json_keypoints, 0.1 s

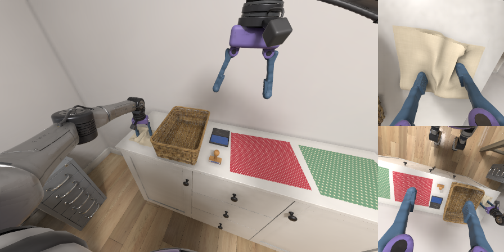R 444 2 1235, 0 0 -100, 0 100 0, 100. L 615 487 818, 0 0 -100, -42 91 0, 63. Camera 121 26 1358, 75 25 -62, 31 -95 0
{"right": {"points": [444.0, 2.2, 1355.2, 444.1, -57.7, 1235.1, 444.1, 62.3, 1235.2]}, "left": {"points": [614.6, 486.8, 937.5, 597.3, 524.5, 817.5, 632.2, 449.3, 817.6]}}

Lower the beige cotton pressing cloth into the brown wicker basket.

{"right": {"points": [445.1, 3.0, 1354.8, 445.0, -56.9, 1234.8, 445.1, 63.1, 1234.9]}, "left": {"points": [613.6, 486.4, 933.0, 598.1, 520.2, 813.0, 629.5, 452.6, 813.0]}}
